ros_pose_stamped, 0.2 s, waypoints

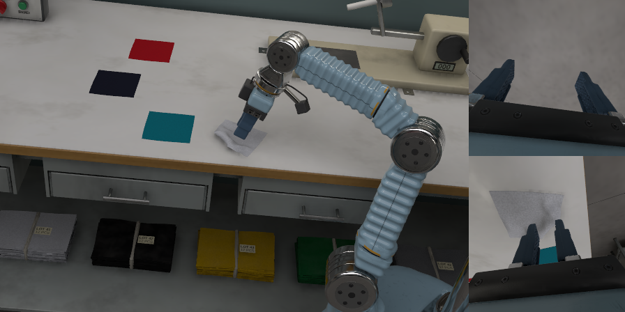R 86 -554 903, 18 -26 -95, 83 56 0, 27. L 424 203 956, 0 0 -100, 0 100 0, 94. Camera 981 214 1768, -59 -51 -63, -72 69 11
right_pose: {position: {x: 0.0860, y: -0.5542, z: 0.9029}, orientation: {x: 0.462, y: 0.873, z: -0.073, w: 0.139}}
right_gripper: {position: 0.0267}
left_pose: {position: {x: 0.4243, y: 0.2025, z: 0.9559}, orientation: {x: 0.000, y: -1.000, z: 0.000, w: 0.000}}
left_gripper: {position: 0.0940}

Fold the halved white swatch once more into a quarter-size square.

right_pose: {position: {x: 0.0831, y: -0.5803, z: 0.9326}, orientation: {x: 0.527, y: 0.836, z: -0.083, w: 0.133}}
left_pose: {position: {x: 0.4243, y: 0.2026, z: 0.9559}, orientation: {x: 0.000, y: -1.000, z: 0.000, w: 0.000}}
